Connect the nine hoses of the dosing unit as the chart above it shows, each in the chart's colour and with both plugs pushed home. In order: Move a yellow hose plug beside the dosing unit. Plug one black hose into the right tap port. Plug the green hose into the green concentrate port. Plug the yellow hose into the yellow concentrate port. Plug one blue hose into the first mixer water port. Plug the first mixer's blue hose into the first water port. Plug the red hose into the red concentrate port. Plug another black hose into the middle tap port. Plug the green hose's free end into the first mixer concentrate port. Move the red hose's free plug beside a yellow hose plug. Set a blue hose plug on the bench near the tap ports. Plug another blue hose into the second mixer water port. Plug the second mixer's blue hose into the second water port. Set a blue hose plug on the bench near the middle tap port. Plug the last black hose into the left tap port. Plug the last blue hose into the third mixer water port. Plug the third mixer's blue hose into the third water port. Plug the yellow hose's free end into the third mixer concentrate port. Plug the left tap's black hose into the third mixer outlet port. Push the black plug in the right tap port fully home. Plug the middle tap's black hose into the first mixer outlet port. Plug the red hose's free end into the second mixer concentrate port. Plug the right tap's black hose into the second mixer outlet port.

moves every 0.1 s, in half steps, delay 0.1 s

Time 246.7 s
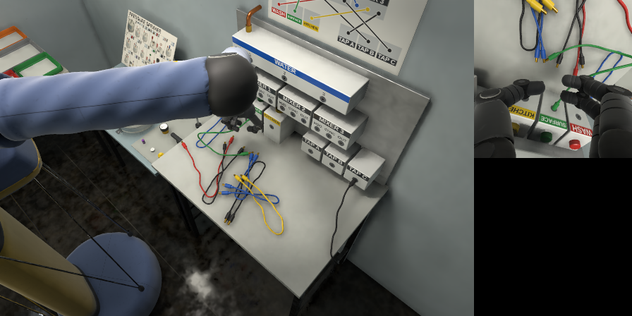C553 R496752474505599512406501535026t500475659i515524660m485524660e490606373

R501492454496470502500
R501492454496470500500
R501490458496472500500
R501490460496476500500
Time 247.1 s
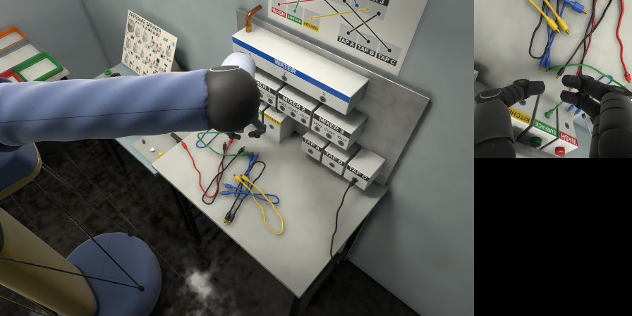C553 R497751464502599511401501513026t500475659i515524660m485524660e490606364

R499492468498478500500e499506472
R498494476498484500500e499518474
R498498482498490500500
R496498492498494500500
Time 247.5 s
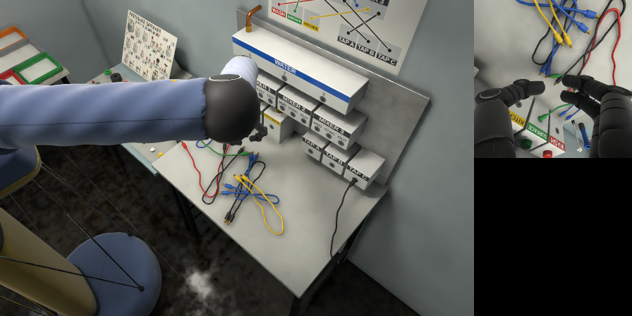C553 R497750457500600510400501499026t500475659i515524660m485524660e490606358

R496496498
R496496500500500500500
hold
R498498498t500504500i500496500m500496500
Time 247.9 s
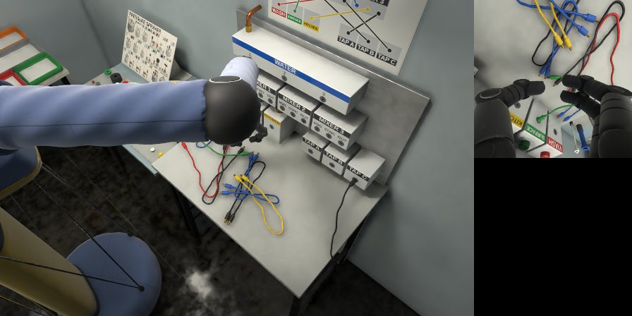C553 R497750456500600509400500497026t500475659i515524660m485524660e490606357

R498502494500496502500t500505500i500495500m500495500
R500508490500492502500m500495500
R500516484500486502500t500501499i500499499m500499499
R502520478500482502500t500501500i500499500m500499500
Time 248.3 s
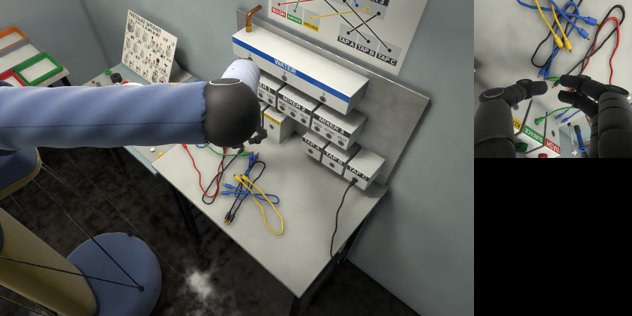C553 R498752455499600509400499493017t500480659i515519660m485519660e490607356

R503526470500476504500t500500499i500498499m500498499
R503530466500472506500t500503498i500496499m500496499
R505534462498470506500t500501499i500499500m500499500
R505532462498470504500t500499501i500501501m500501501
